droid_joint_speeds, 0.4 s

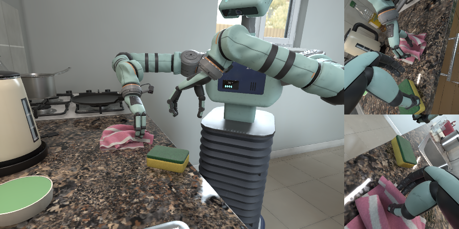R joints 62 81 -55 113 99 -55 15, 508 -243 33, 6 -3 -100, 69 73 2, 28, tips 13 19 104, 18 60 105, 3 59 105. L joints 87 27 -51 88 -126 86 149, 504 -85 118, 7 1 -100, -20 98 0, 52, tips 13 -7 105, 17 -71 105, 4 -72 105. Torso joints 223. Camera 1005 99 266, -87 -40 -28, -42 91 2

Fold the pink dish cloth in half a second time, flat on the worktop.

[0.00, 0.01, -0.01, 0.12, -0.11, 0.00, 0.16, 0.67, 0.000, 0.003, 0.001, 0.000, 0.000, 0.000, 0.000, 0.000, 0.000, 0.00, 0.00, 0.00, 0.00, 0.00, 0.00, 0.00, 0.35, 0.000, 0.000, 0.000, 0.000, 0.000, 0.000, 0.000, 0.000, 0.000, 0.000]
